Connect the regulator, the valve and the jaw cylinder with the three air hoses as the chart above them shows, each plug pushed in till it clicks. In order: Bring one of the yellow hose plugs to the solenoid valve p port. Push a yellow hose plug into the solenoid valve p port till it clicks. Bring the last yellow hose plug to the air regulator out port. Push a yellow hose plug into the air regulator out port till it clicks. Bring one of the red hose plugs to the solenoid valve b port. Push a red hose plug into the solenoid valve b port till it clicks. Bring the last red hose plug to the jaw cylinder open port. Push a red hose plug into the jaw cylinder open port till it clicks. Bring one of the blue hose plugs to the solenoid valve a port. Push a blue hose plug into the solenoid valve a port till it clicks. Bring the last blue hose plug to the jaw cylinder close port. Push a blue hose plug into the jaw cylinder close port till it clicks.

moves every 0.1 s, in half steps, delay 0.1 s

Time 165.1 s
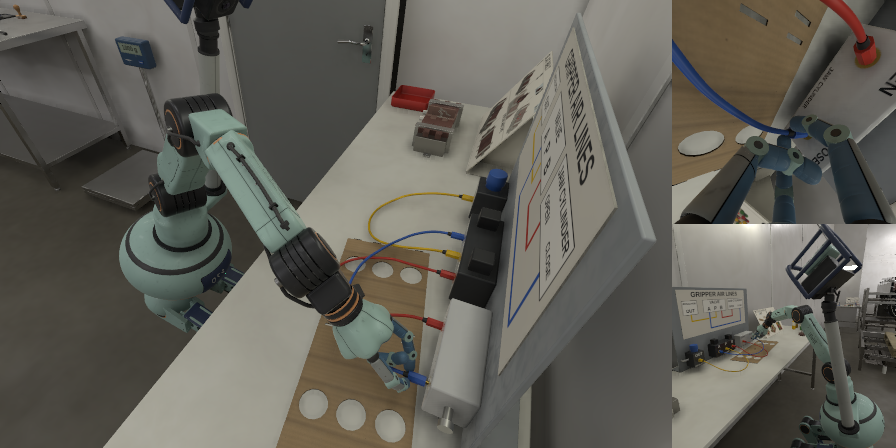C543 R527640314559576474570436469023t500529602i514508648m487507648e439577398

Ri489495498m512493496
Ri488496498m513494496
Ri485497495m514496495
Ri481497491m518496492
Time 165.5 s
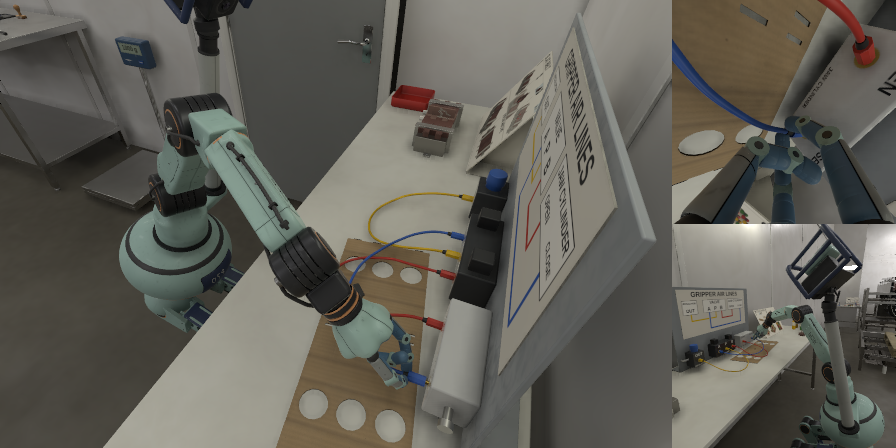C543 R527640314559576474570435470017t500528602i511503649m491503648e439576399

Ri479499490m519497490
Rt500500499i478501490m520499490
hold
R502502499
hold
R507500496
R512498492
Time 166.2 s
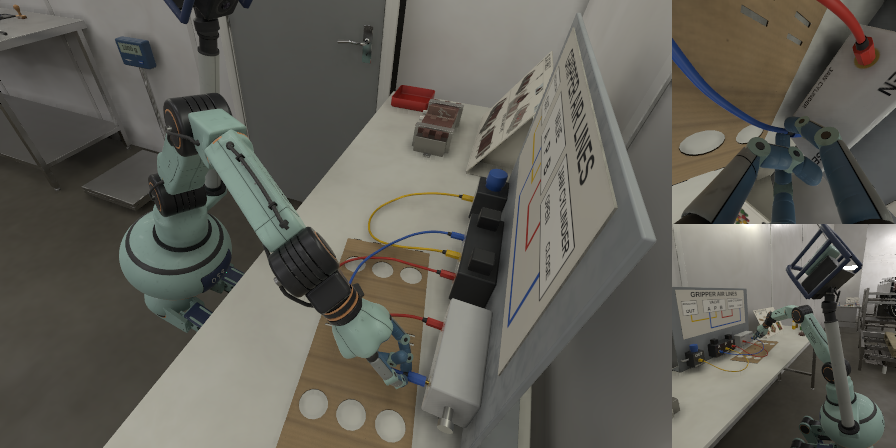C543 R527640314559577475570436469016t500528601i510503649m491503648e439576399

R518496490498502501500t500500501i494501496m505500497
R522498489i493505496m506504496
R524500489i490511496m507509497
R524502489i489510496m509512497
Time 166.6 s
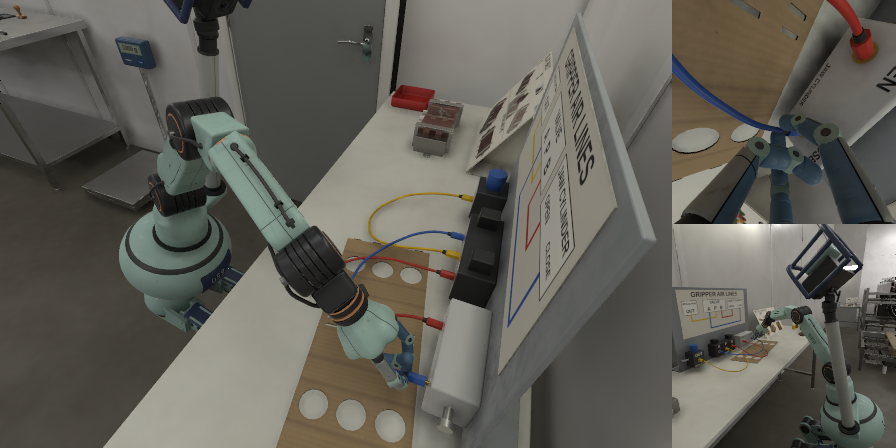C543 R529639313558577474571436469017t500528602i511495645m491496644e440578397

R522500491t500500498i489510497m508512498
R520498492i488510499m508512501
R515500493499500498500
R513504494
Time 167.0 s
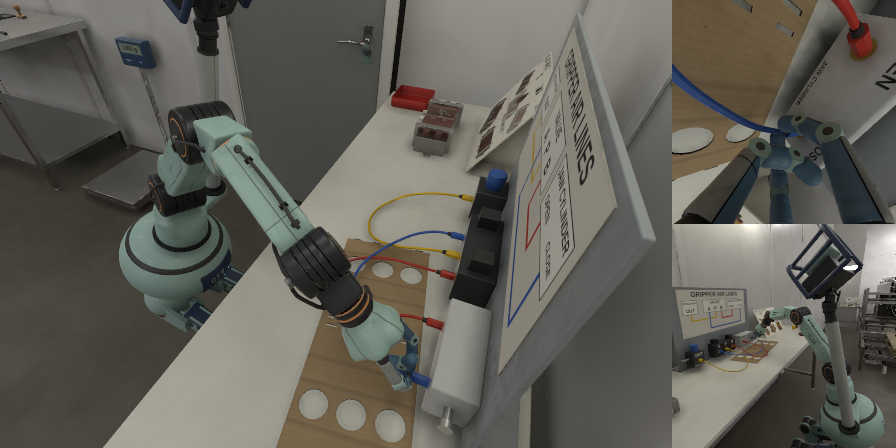C543 R530639312558577474571436469017t500528601i510495643m491496643e441579396

R502506499
R492506502
R494504502
hold
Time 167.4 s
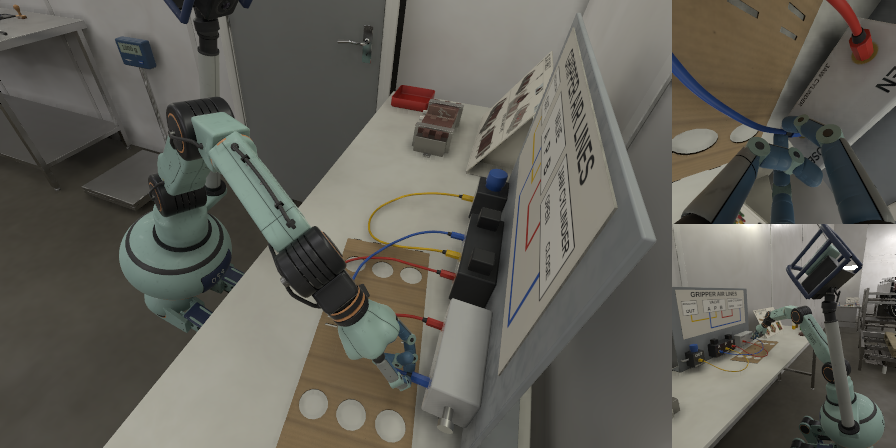C543 R529640313559577474570436469016t500528600i510501646m491502646e440578398

Rt500500502i491503498m507502499
Ri487504497m510502498
Rt500500499i501507499m497506500
Ri505509499m494508499
Ri505509499
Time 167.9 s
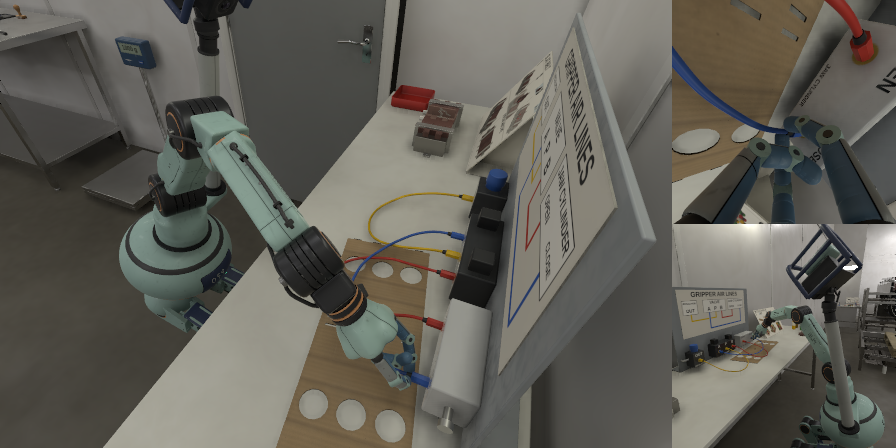C543 R528639313559577474570436469017t500528602i511502647m491503647e440577398

Ri506508499m493507499
R502500499t500500501i507507499m491504499
Ri509505499m494500500
Rt500500502i505500501m497499501
